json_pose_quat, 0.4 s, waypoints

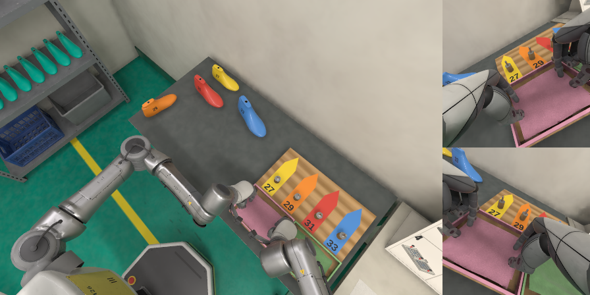R 588 -234 50, -7 18 -98, 99 -11 -9, 9, tips 16 33 134, 17 68 135, 7 47 81, -11 43 71. L 600 -101 49, -11 -16 -98, -99 11 9, 9, tips 16 -33 134, 17 -69 135, 7 -47 80, -11 -43 71. Base. Camera 446 -186 978, 26 31 -91, 64 -76 -7
{"right": {"position": [0.588, -0.234, 0.050], "rotation": [0.092, -0.743, -0.662, -0.035], "gripper": 0.009, "thumb": [0.016, 0.033, 0.134], "index": [0.017, 0.068, 0.135], "middle": [0.007, 0.047, 0.081], "ring": [-0.011, 0.043, 0.071]}, "left": {"position": [0.600, -0.101, 0.049], "rotation": [0.095, 0.665, -0.740, 0.022], "gripper": 0.009, "thumb": [0.016, -0.033, 0.134], "index": [0.017, -0.069, 0.135], "middle": [0.007, -0.047, 0.080], "ring": [-0.011, -0.043, 0.071]}, "base": [0.000, 0.000, 0.000]}

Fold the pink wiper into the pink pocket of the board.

{"right": {"position": [0.589, -0.235, 0.040], "rotation": [0.092, -0.743, -0.661, -0.035], "index": [0.017, 0.069, 0.135], "middle": [0.007, 0.047, 0.080]}, "left": {"position": [0.601, -0.101, 0.040], "rotation": [0.095, 0.666, -0.740, 0.023], "thumb": [0.016, -0.034, 0.134], "index": [0.017, -0.068, 0.135]}}
